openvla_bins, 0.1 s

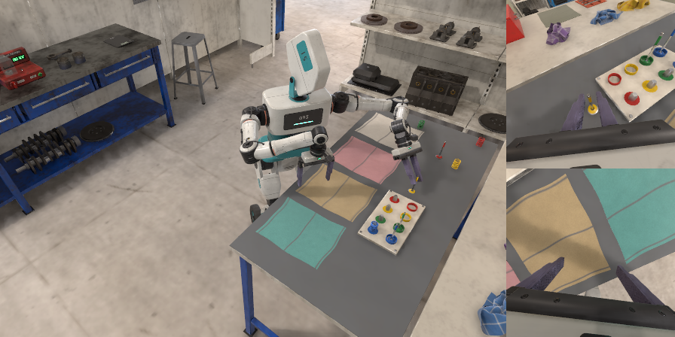R 279 54 1608, 2 74 67, -96 19 -18, 128. L 748 54 1596, 32 95 0, -90 30 -30, 28. Base. Camera 2052, -2 -74 -67

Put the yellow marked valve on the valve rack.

128 128 128 128 128 128 255 128 128 128 128 128 128 41 128 128 128
